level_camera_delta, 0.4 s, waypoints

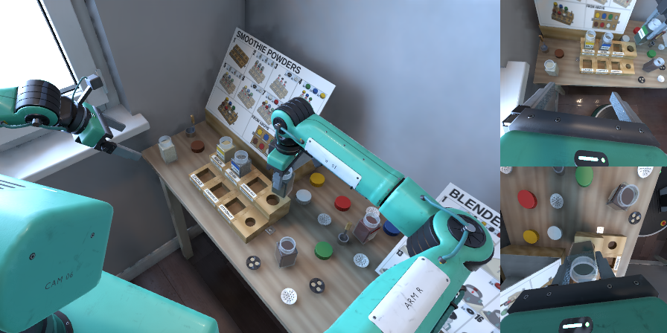R 101 655 536, 0 100 0, -59 0 -81, 46. L -293 557 571, 52 79 33, 53 0 -85, 110. Base. Camera 1624, 2 75 66, 100 -2 0

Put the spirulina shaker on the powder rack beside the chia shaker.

R485500510500466500493 L500500500500499500500 B500500500
